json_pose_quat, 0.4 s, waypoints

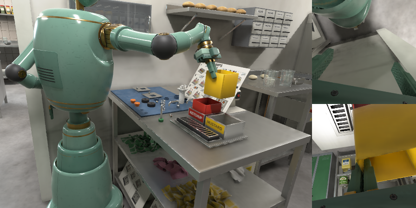R 203 -675 1109, -22 -49 -84, 91 -41 0, 3. L 70 262 711, 1 2 -100, -53 85 1, 110. Base. Camera -722 -927 1271, 82 48 -32, 52 -85 5
{"right": {"position": [0.203, -0.675, 1.109], "rotation": [0.153, 0.804, 0.523, -0.238], "gripper": 0.003}, "left": {"position": [0.070, 0.262, 0.711], "rotation": [0.007, -0.274, 0.962, 0.007], "gripper": 0.110}, "base": [0.000, 0.000, 0.000]}

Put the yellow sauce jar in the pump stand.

{"right": {"position": [0.214, -0.717, 1.080], "rotation": [0.144, 0.828, 0.483, -0.246], "gripper": 0.000}, "left": {"position": [0.070, 0.263, 0.711], "rotation": [0.007, -0.275, 0.961, 0.004]}, "base": [0.000, 0.000, -0.001]}
